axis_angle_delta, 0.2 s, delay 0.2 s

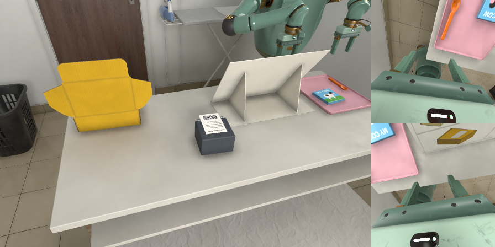R 451 -246 929, 0 1 -100, 7 -100 -1, 71. L 434 75 931, 0 0 -100, 8 -100 0, 82. Base. Camera 1411 -964 1400, -76 18 -62, 23 97 -1

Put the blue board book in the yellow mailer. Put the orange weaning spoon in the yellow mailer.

right position: 0.9 3.4 -0.2; gripper: 11.0
left position: 1.1 0.3 -1.2; rotation: 0.01 0.01 -1.00 0.5; gripper: 7.6
base: 0.0 0.0 0.0
